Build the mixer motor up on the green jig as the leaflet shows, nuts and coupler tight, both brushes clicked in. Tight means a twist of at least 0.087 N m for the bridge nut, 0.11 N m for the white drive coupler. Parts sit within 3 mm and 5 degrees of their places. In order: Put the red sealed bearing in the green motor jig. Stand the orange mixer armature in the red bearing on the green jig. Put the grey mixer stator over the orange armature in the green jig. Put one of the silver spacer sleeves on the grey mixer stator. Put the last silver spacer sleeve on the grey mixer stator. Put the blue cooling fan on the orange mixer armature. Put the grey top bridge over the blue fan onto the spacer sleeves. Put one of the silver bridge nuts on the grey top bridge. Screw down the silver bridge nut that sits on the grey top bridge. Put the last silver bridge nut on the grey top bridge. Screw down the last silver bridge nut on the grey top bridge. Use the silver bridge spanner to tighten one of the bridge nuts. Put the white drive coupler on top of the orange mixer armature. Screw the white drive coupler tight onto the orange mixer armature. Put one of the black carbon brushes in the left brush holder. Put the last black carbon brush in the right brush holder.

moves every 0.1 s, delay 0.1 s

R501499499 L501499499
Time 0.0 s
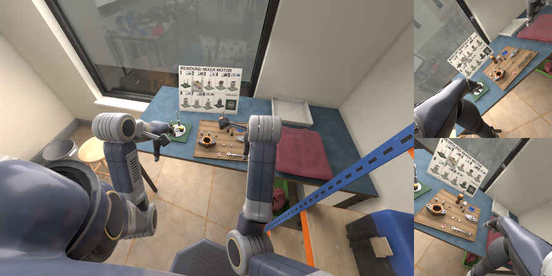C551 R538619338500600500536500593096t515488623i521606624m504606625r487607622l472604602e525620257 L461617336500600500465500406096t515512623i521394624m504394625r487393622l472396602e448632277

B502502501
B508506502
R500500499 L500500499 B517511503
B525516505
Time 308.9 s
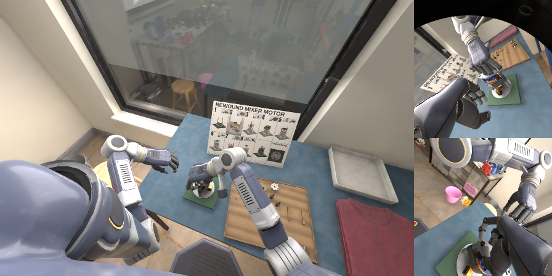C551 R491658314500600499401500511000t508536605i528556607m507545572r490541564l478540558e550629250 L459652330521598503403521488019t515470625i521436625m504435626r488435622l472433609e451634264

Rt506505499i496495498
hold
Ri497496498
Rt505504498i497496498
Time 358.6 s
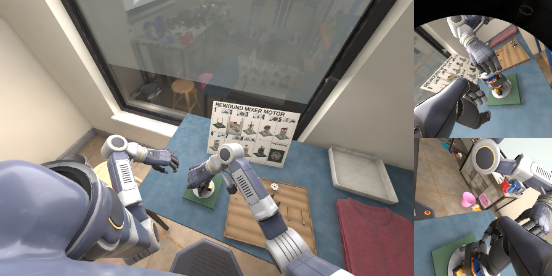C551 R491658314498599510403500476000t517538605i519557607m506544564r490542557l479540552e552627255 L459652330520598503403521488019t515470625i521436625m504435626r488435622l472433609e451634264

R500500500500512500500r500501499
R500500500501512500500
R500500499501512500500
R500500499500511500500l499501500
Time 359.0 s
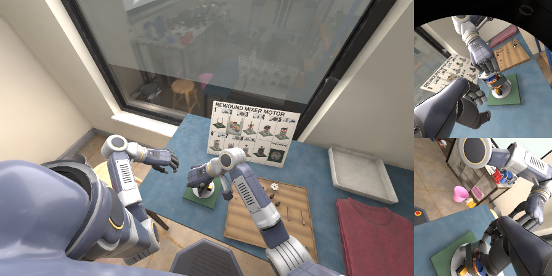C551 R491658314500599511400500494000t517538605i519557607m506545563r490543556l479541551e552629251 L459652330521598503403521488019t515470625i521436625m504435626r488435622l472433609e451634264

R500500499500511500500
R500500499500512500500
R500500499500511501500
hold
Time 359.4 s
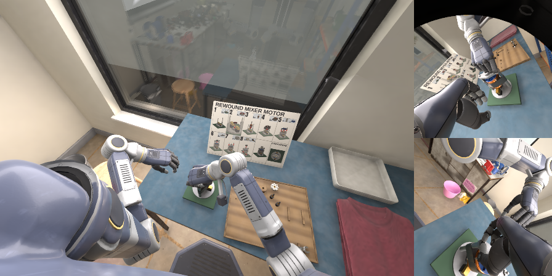C551 R491658314502599510401500511000t516538605i519557607m506545563r490543556l478542551e552630247 L459652330521598503403521488019t515470625i521436625m504435626r488435622l472433609e451634264

R500500499500502500500
hold
hold
R500500499500504500500
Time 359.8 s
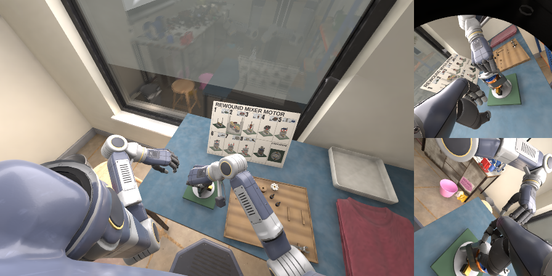C551 R491658314502599510401500514000t516538605i519557607m506545563r490543556l478542551e552631245 L459652330520598503403521488019t515470625i521436625m504435626r488435622l472433609e451634264

R501500499500508500500
R501500499501509500500
R501500499501509500500
R501500499500510500500
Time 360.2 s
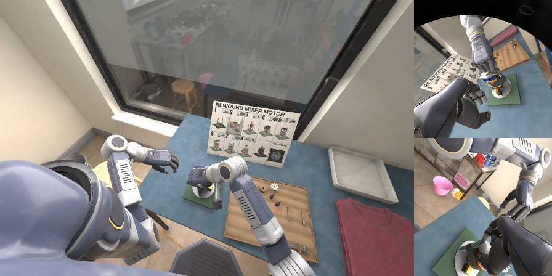C551 R491658314503599510403500525000t516538605i519557607m506545563r490543556l478542551e552631243 L460652330521598503403521488019t515470625i521436625m504435626r488435622l472433609e451634264

R501500499500509500500
R501500499500505500500
hold
hold
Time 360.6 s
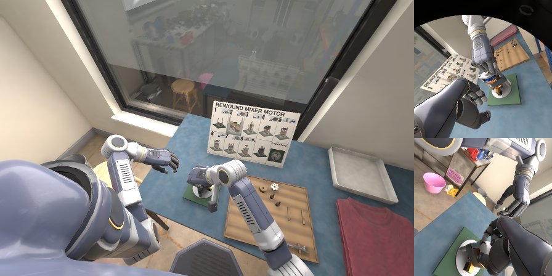C551 R491658314504599510406500534000t515538606i519557607m506545563r490543556l478542551e552632241 L460652330521598503403521488019t515470625i521436625m504435626r488435622l472433609e451634264

R501500499500505500500
R501500499500509500500
R501500499500510500500
R501500499500510500500
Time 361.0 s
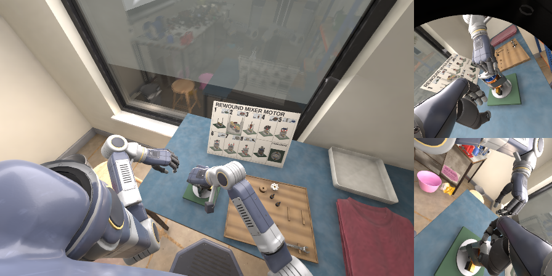C551 R491658314505599509409501542000t514538606i519557607m506545563r490543556l478542551e552632240 L460652330521598503403521488019t515470625i521436625m504435626r488435622l472433609e451634264

R501500499501507500500
hold
hold
R502500499500505501500
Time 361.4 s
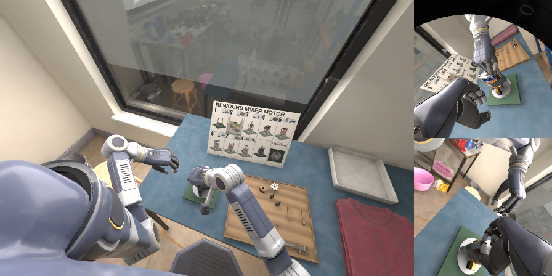C551 R491658314506599509413501549000t514538606i519557607m506545563r490543556l478542551e552632238 L460652330521598503403521488019t515470625i521436625m504435626r488435622l472433609e451634264

R502500499500509501500
R502500499500507500500t506515490
hold
hold
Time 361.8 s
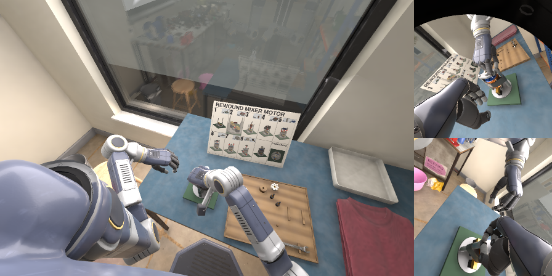C551 R491658314506599509417500556000t514538606i519557607m506545563r490543556l478542551e552633237 L460652330521598503403521488019t515470625i521436625m504435626r488435622l472433609e451634264

R502500499500505500500
R502500499500509500500
R502500499500507500500
hold
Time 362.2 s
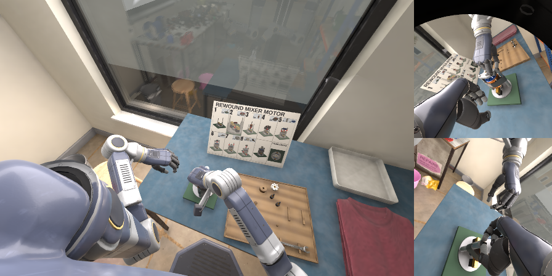C551 R491658314507599508422500563000t514537606i519557607m506545563r490543556l478542551e552633236 L460652330521598503403521488019t515470625i521436625m504435626r488435622l472433609e451634264

hold
R503500499500505500500
R503500499500509500500
R503500499500506500500
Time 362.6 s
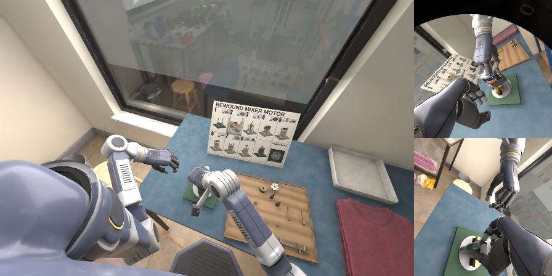C551 R491658313508599508426500567000t514537606i519557607m506545563r490543556l478542551e551633235 L460652330521598503403521488019t515470625i521436625m504435626r488435622l472433609e451634264

hold
hold
R503500500500506500500
R504500501500510500500
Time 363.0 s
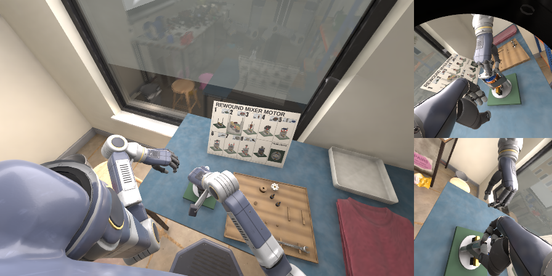C551 R491658313508599507429500570000t514537606i519557607m506545563r490543556l478542551e551633235 L460652330521598503403521488019t515470625i521436625m504435626r488435622l472433609e451634264

R504500501500507500500
Rt507516490i503487493
hold
hold
R501500499500500500500
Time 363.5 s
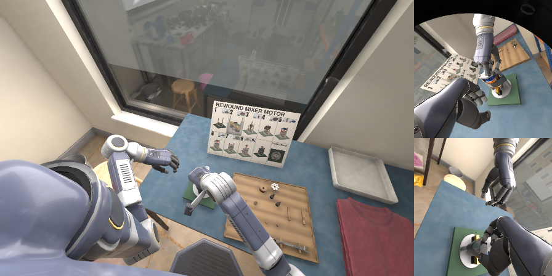C551 R491658314508599507434501576000t514537606i519557607m506545563r490543556l478542551e551633235 L460652330521598503403521488019t515470625i521436625m504435626r488435622l472433609e451634265

hold
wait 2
R500499499
hold
hold
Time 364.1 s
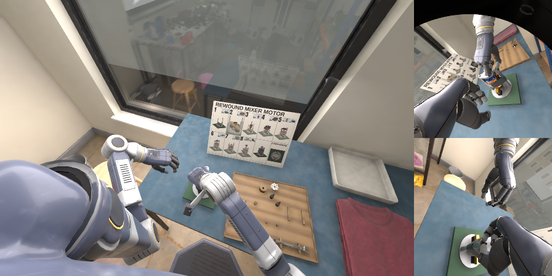C551 R491658313509599506435501576000t514537606i519556607m506545563r490543556l478542551e551633235 L460652330521598503403521488019t515470625i521436625m504435626r488435622l472433609e451634264

hold
Rt505512492i502491495
Rt502504498i501497499
Rt500499500i500501500
Rt499497500i499503500
Rt500496500i499504500
Rt500495500i499504500m500500501r500500501l500500501
Rt502497500i500503500m500499505r500499505l500499504
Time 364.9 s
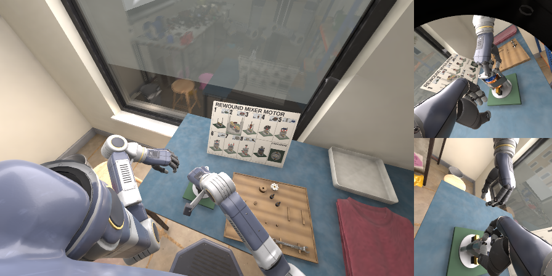C551 R491658313509599506434501576002t514535606i518559607m506545563r490543556l478542551e551633235 L460652330521598503403521488019t515470625i521436625m504435626r488435622l472433609e451634264

Rm500499506r500497506
Rt502500500m500500506r500497507l500499505
Rm500500506r500499505l501499504
R501499499t501500500m500500505r500500504l501499504
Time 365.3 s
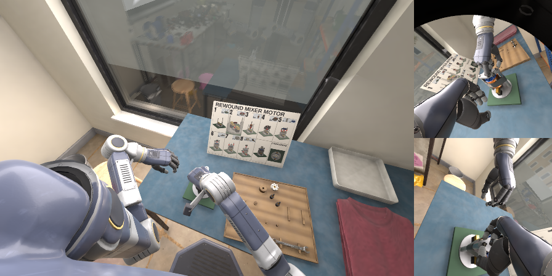C551 R491658313509599506434501576006t516532606i518562607m506544568r490540562l478540555e551633235 L460652330521598503403521488019t515470625i521436625m504435626r488435622l472433609e451634264

R503498500500497500500m500500502
R505496501500494500500m500500502
R503497500500491501500
R501499499500488501500
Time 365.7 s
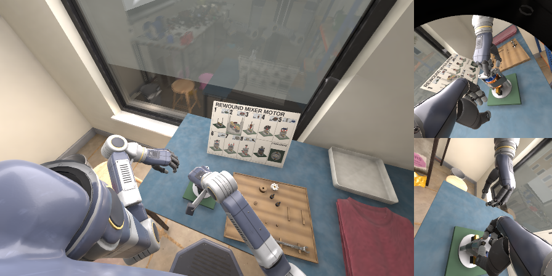C551 R492657314508599507431501572006t517532606i518562607m506544572r490540566l479539559e551633236 L460652330521598503403521488019t515470625i521436625m504435626r488435622l472433609e451634264

R501499499500485500500m500500501
R501499500500483500500
R500500499500482500500
R501500499500483500500
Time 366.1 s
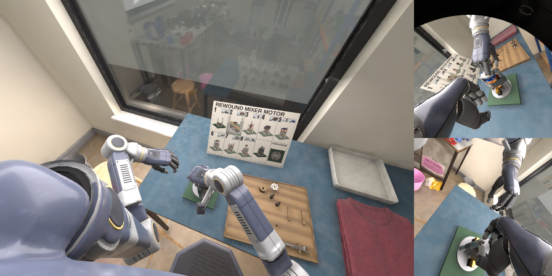C551 R492657314506599508417501555006t517532606i518562607m506544574r490540566l479539559e551632238 L460652330521598503403521488019t515470625i521436625m504435626r488435622l472433609e451634264

R501499499499483500500
R500499499499482501500
R500499499499482501500
R500500500500483500500
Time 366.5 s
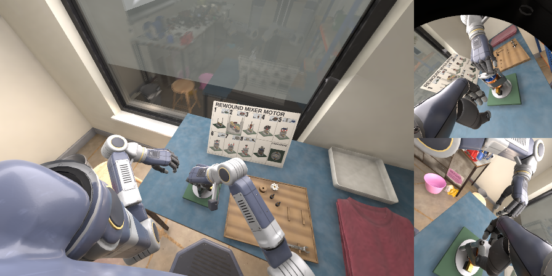C551 R492657314503600509405500531006t517532606i518562607m506544574r490540566l479539559e552631242 L460652330521598503403521488019t515470625i521436625m504435626r488435622l472433609e451634264

R500500500500483500500
R500500499499483500500
R501500499499484500500
R501499499500486500500
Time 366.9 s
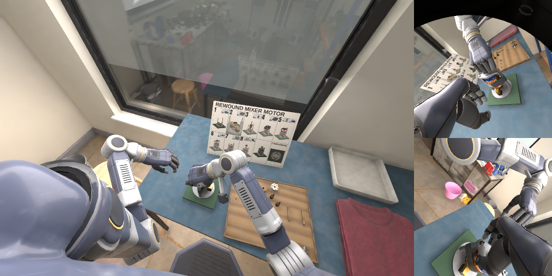C551 R491657315501600509400501504006t517532606i518562607m506544574r490540566l479539559e552629249 L460652330521598503403521488019t515470625i521436625m504435626r488435622l472433609e451634264

R501499499500488500500
R500499499500489500500
R500499499500491501500
R500499499500494501500
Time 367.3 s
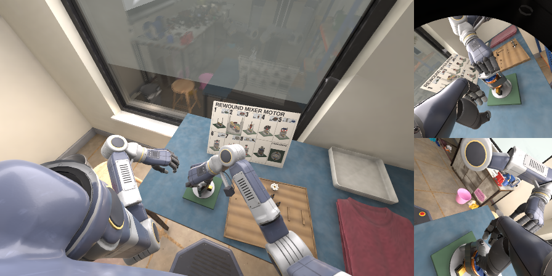C551 R491657315499600509401501484006t517532606i518562607m506544574r490540566l479539559e552627254 L459652330521598503403521488019t515470625i521436625m504435626r488435622l472433609e451634264

R501500498499496500500
R501500498500497500500
R500500499500498500500
hold
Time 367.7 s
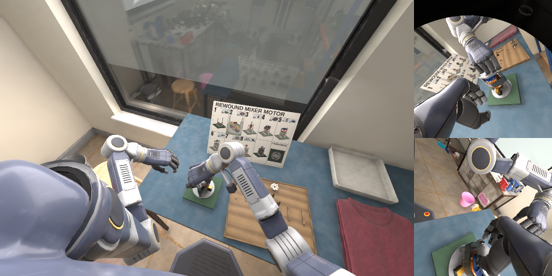C551 R491657314498600508403500477006t517532606i518562607m506544574r490540566l479539559e552626256 L460652329521598503403521488019t515470625i521436625m504435626r488435622l472433609e451634264

hold
Rt500501500
R500500498501496500500t501502500i500499500
R500501498501492500500t501504499i500497499m500500498r500500498l500500498
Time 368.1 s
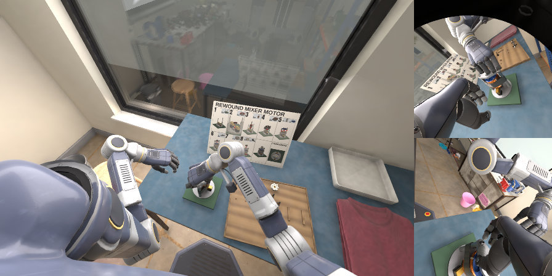C551 R491657315498600508403500476006t517532606i518562607m506544574r490540566l479539559e552626256 L460652329521598503403521488019t515470625i521436625m504435626r488435622l472433609e451634264

R500502498500494500500t501501500i500499500m500499500r501500500l500499500
R500502498t500503499i500497499m500500499r500500499l500500499
R500501498t500498501i500501501m500500501r500500501l500500501
Rl500500501
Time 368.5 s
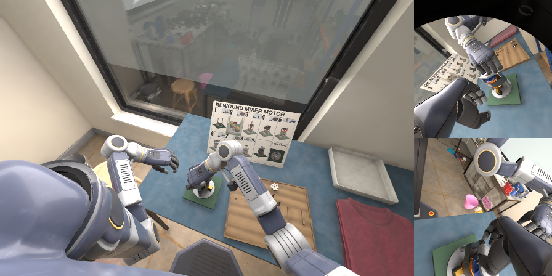C551 R491658314498600508405500468002t518535606i518560607m506543573r490540565l479539559e552625258 L460652329521598503403521488019t515470625i521436625m504435626r488435622l472433609e451634264

Rm500500501r500500501
hold
Rt500504500i500496500
R501500500t500505500i500495500
R501500501i500499500
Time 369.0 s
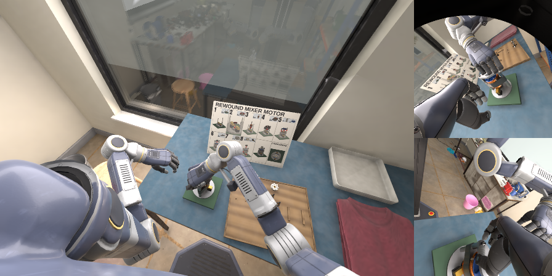C551 R491658314498600508405500469004t518534606i518561608m506543574r490540566l479539560e552625258 L459652330521598503403521488019t515470625i521436625m504435626r488435622l472433609e451634264

Rt500501499i501497498
Rt501507495i502490494m500500497r500501498l500501498
Rt501513492i502484491r500500497l501500497
Rt501514492i502486492m500500497r500500497l501500497
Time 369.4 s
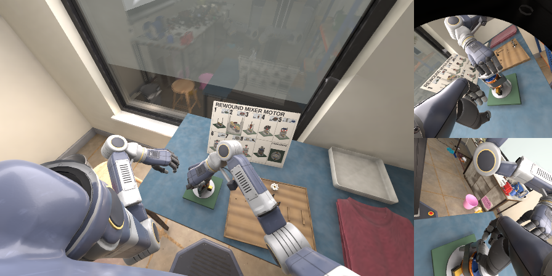C551 R491658315498600508405500469000t518536606i519558607m506544574r490540566l479539559e552625258 L460652330521598503403521488019t515470625i521436625m504435626r488435622l472433609e451634264

Rm500500497r500500497l501501497
Rt502514492m500500497r500500497l501500498
R500500500501500500500t504514492i500487492m500500497r500500497l500500498
Rm500500497r500500497l500500498
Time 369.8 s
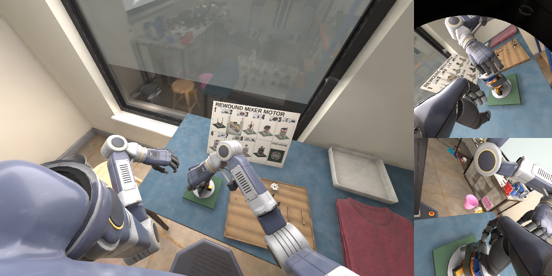C551 R491658314498600508405500468000t515538605i520555606m506544569r490540562l480540555e551625258 L459652330520598503403521488019t515470625i521436625m504435626r488435622l472433609e451634265

hold
Rm500500497r500501497l500500498
hold
R500500502500508501500i502488493m500500497l500501498
R500500502500515501500t506514492m500501498r499501498
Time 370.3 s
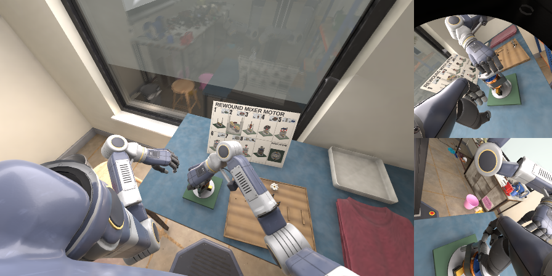C550 R491658314498600508405501468000t515538605i519555606m506544565r490541558l479540553e551625258 L459652330520598503403521488019t515470625i521436625m504435626r488435622l472433609e451634265

R500500502501511500500
hold
Rt506515491m500501499r500501499l499501500
hold
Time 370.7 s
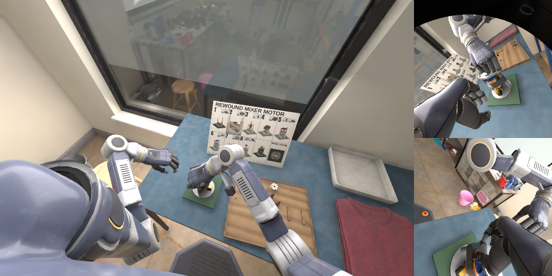C550 R491658314499600509402501481000t515537606i519555606m506545563r490542556l479541551e552627255 L459652330520598503403521488019t515470625i521436625m504435626r488435622l472433609e451634265

R500500500500500500500
hold
hold
hold
R500499499500500500500
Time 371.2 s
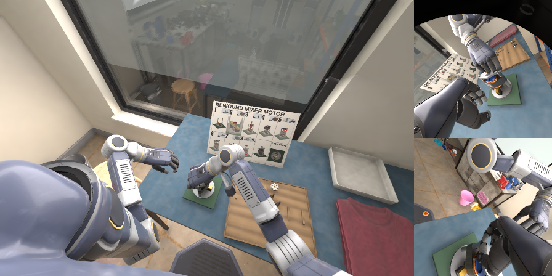C551 R491658314499600508402501481000t515537606i519555606m506545562r490543556l478542551e552627254 L460652330520598503403521488019t515470625i521436625m504435626r488435622l472433609e451634265

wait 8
Rt504509495i501494497
Rt500501500i500499500
Rt500499500i500501500
Rt500497500i500503500
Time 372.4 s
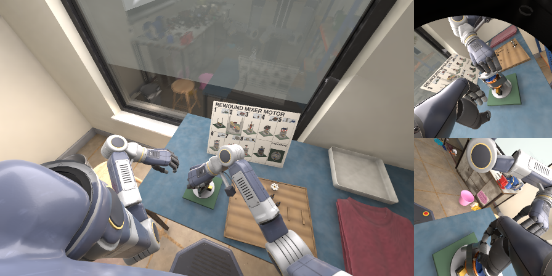C551 R491658314499600508402501480000t516537606i519555607m506545562r490543556l478542551e552627254 L459652330521598503403521488019t515470625i521436625m504435626r488435622l472433609e451634264

R501500499t500495501i500504500
Rt500492501i499508500m500499502r500499502l500500501
Rt501493500i499509501m500498506r500499504l501498503
Rm500498507r500499505l501499504
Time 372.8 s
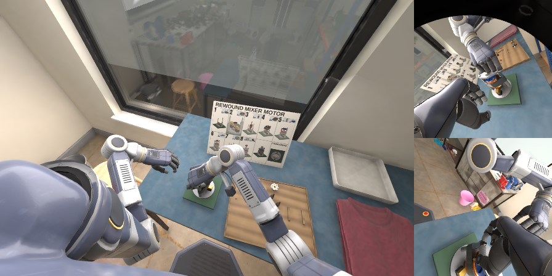C551 R491658314499600508402501481005t516533607i519559607m506545563r490542556l477542551e552627254 L460652330521598503403521488019t515470625i521436625m504435626r488435622l472433609e451634264

Ri499503501m500499507r500499505l501499505
Rt501500500m500500506r500500504
Rr500499505l500499504
hold
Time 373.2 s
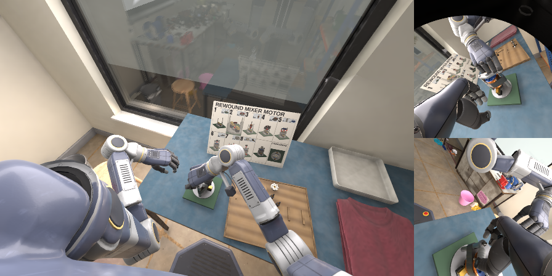C551 R491658314499600508402501481011t517528606i517566608m506543571r490541562l479540557e552627254 L459652330521598503403521488019t515470625i521436625m504435626r488435622l472433609e451634264

R500497500m500500501r500499503
R500492502500501500500m500500501
R500488502500501501500
R501486500
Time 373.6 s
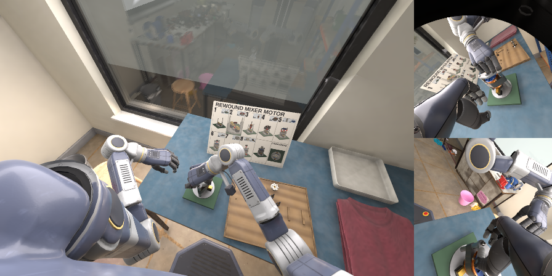C551 R491657314499600508402501481011t517529606i517566608m506543574r490540566l478539559e552627255 L459652330521598503403521488019t515470625i521436625m504435626r488435622l472433609e451634264

R504486498501502500500
R509490495500506500500
R514494491499510500500
R520497488499513500500
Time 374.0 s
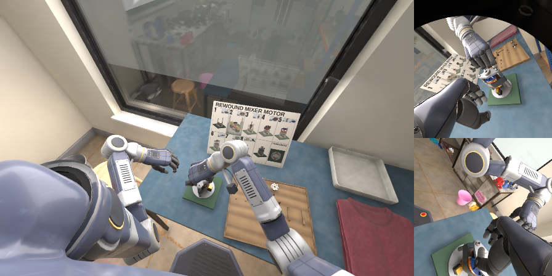C551 R493651314499600509401500486011t517529606i517566608m506543574r490540566l478539559e552627254 L460652329521598503403521488019t515470625i521436625m504435626r488435622l472433609e451634264

R525500486500516500500
R527502484500517500500
R528503483499518500500
R528503484499518500500
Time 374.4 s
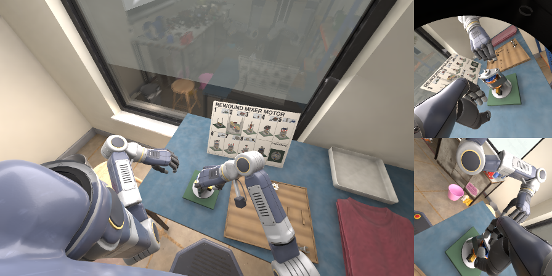C551 R503651308500600508400500509011t517529606i517566608m506543574r490540566l478539559e554632241 L459652330521598503403521488019t515470625i521436625m504435626r488435622l472433609e451634264

R528504484499518500500
R529504484499518500500
R529504484499518500500
R529504484499518500500
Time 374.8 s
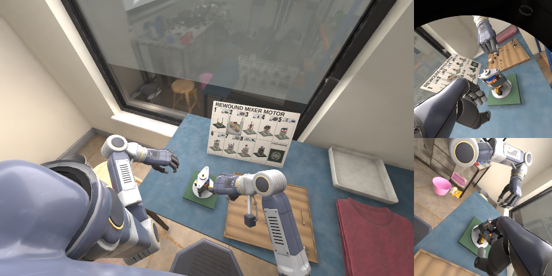C551 R516653301501600506407499537011t517529606i517566608m506543574r490540566l478539559e553634224 L459652330521598503403521488019t515470625i521436625m504435626r488435622l472433609e451634264

R528505483499518500500
R527505483499518500500
R527506483499518500500
R527506484499518500500
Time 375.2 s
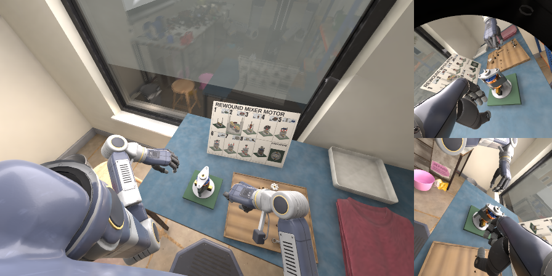C551 R528655294502600504421499561011t517529606i517566608m506543574r490540566l478539559e549632208 L459652330521598503403521488019t515470625i521436625m504435626r488435622l472433609e451634264

R527506484499518500500
R527506484500518500500
R527506484500518500500
R527507484499518500500
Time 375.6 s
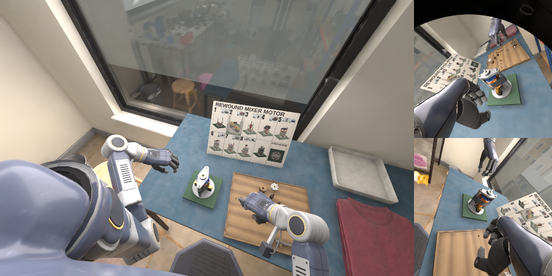C551 R540658287502600502441499581011t517529606i517566608m506543574r490540566l478539559e543628194 L460652330521598503403521488019t515470625i521436625m504435626r488435622l472433609e451634265

R527507484499518500500
R527507484500518501500
R528508484500518501500
R529510484500518500500
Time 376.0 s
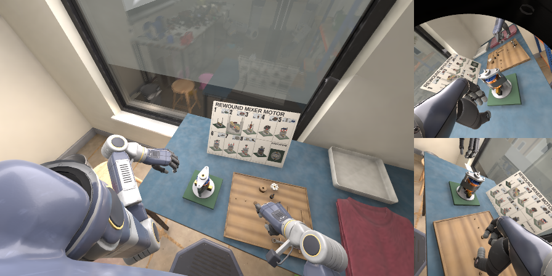C551 R552661280502600501466500594011t517529606i517566608m506543574r490540566l478539559e535622186 L460652330520598503403521488019t515470625i521436625m504435626r488435622l472433609e451634265

R529510485500518500500
R528509485500518501500
R526508485500517501500
R524508486500516500500
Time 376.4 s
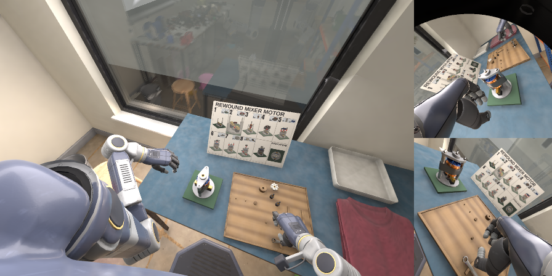C550 R565665273500600501494499600011t517529606i517566608m506543574r490540566l478539559e528618183 L460652330520598503403521488019t515470625i521436625m504435626r488435622l472433609e451634265

R522509488500515500500
R519509489500514500500
R514510491500511500500
R509511493500508500500
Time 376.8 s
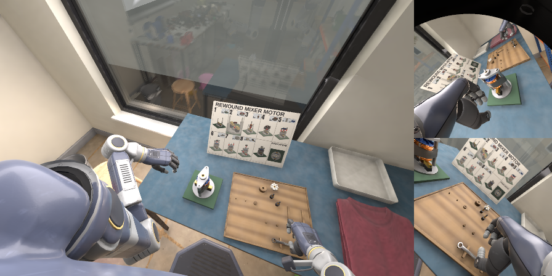C550 R574669268500600501517499599011t517529606i517566608m506543574r490540566l478539559e523616183 L460652330520598503403521488019t515470625i521436625m504435626r488435622l472433609e451634265

R506511496500505500500
R502510498
R500507499
R500503499
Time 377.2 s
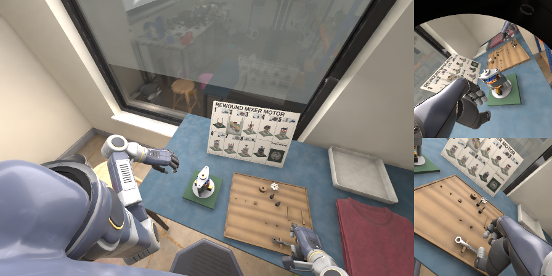C550 R577674266499600500525500597011t517529606i517566608m506543574r490540566l478539559e521616184 L460652330520598503403521488019t515470625i521436625m504435626r488435622l472433609e451634265

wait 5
R500500500
hold
hold
hold
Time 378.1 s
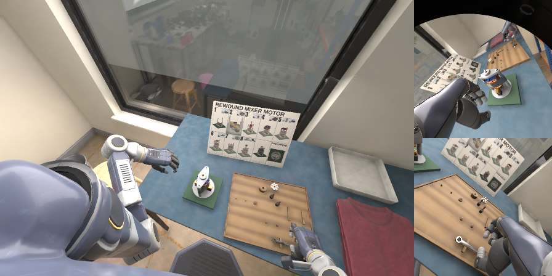C550 R577675266500600500525500597011t517529606i517566608m506543574r490540566l478539559e521616184 L460652330520598503403521488019t515470625i521436625m504435626r488435622l472433609e451634265

Rt500498504i500503505m500500503
Rt501488513i498514514m499503518
Rt502474518i502528517m498522541
Rt500465513i505531511m499547547
Rt498473505i507524502m501559532
Rt497484499i505510499m502539511
